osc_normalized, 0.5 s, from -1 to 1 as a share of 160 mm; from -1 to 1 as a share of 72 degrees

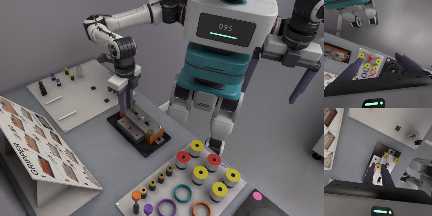R 427 -282 966, 0 -1 -100, -97 24 0, 24. L 407 167 1174, 0 0 -100, 0 100 0, 128. Base. Camera 1012 -13 1613, -69 -15 -71, -29 95 8

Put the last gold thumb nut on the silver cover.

[0.006, 0.711, -0.005, 0.006, 0.001, 0.497, 1.00, 0.000, 0.000, 0.000, 0.000, 0.000, 0.000, -1.00, 0.000, 0.000, 0.000]
